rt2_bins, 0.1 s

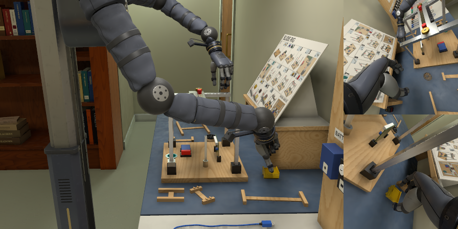R 573 -129 873, 34 -1 -94, 9 100 3, 36, tips 15 12 125, 15 82 126, 6 44 74, -10 40 66, -22 39 60. L 468 257 1052, 0 -1 -100, -42 91 0, 52, tips 15 -13 125, 24 -80 126, 6 -80 125, -10 -40 66, -21 -40 59. Base. Camera 251 -1112 1362, 1 95 -30, 100 -2 -2

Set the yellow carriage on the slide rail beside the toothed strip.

0 128 128 127 128 128 128 160 128 128 128 128 128 128 128 128 128 128 128 128 128 128 128 128 128 128 128 128 128 117 128 128 128 128 128 128 128 128 128 128 128 128 128 128 128 128 128 128
